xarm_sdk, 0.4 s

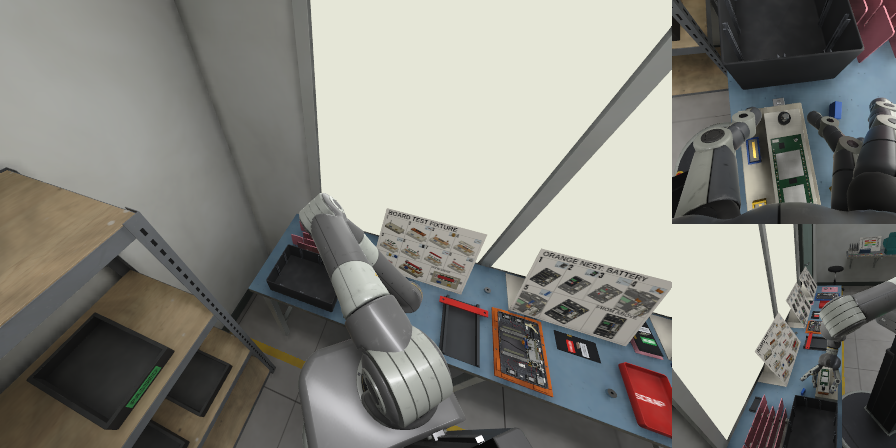R 408 -79 82, 48 39 -79, 66 -75 3, 65, tips 0 -44 182, 30 114 166, 0 44 183, -30 115 165. Base. Camera 14 134 1060, 62 -19 -76, -29 -96 0
arm.set_servo_cartesian([407.7, -79.3, 82.4, 178.0, -38.2, 42.4])
arm.set_gripper_position(361)
arm.move_thumb(0.0, -44.2, 181.9)
arm.move_index(30.3, 114.0, 165.7)
arm.move_middle(0.0, 43.8, 183.3)
arm.move_ring(-30.3, 114.6, 165.2)
base.move(0.0, 0.0, 0.0)

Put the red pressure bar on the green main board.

arm.set_gripper_position(850)
arm.move_thumb(0.0, -93.0, 176.1)
arm.move_index(30.3, 90.9, 177.4)
arm.move_middle(0.0, 90.4, 178.0)
arm.move_ring(-30.3, 91.0, 177.6)
base.move(0.1, 0.0, 0.0)
